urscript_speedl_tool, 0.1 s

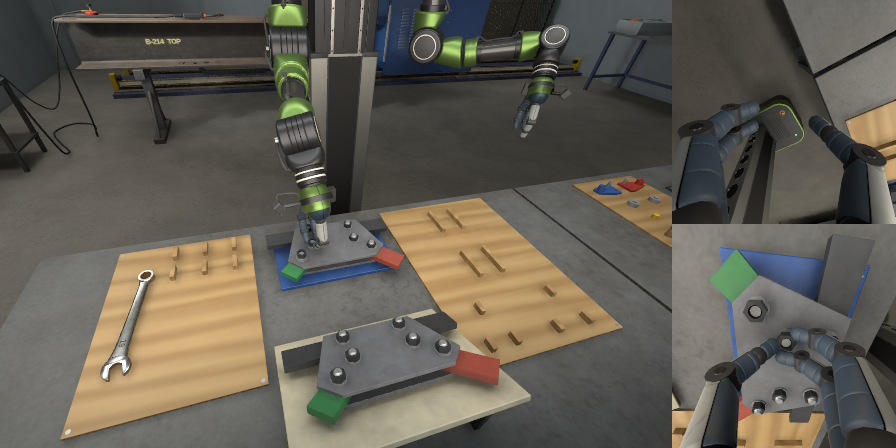R -31 482 528, -1 100 3, -45 -3 89, 2, tips 0 -13 145, 12 16 147, -12 -3 139. L 592 374 946, 0 100 1, -30 0 -95, 55, tips 0 37 146, 12 -35 146, -12 -36 146. Base. Camera 537, 2 63 77, 100 -4 0

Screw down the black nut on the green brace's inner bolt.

speedl(in_tool([0.002, 0.005, -0.005, -0.02, 0.03, -0.77]), a=5) # right
rq_move(246) # right
set_thumb([0.000, -0.032, 0.011]) # right
set_index([0.000, 0.037, 0.011]) # right
set_middle([0.000, 0.000, 0.000]) # right
speedl(in_tool([0.000, 0.000, 0.000, 0.00, 0.00, 0.00]), a=5) # left
rq_move(143) # left
set_thumb([0.000, 0.000, 0.000]) # left
set_index([0.000, 0.000, 0.000]) # left
set_middle([0.000, 0.000, 0.000]) # left
set_base([0.000, 0.000, 0.00])
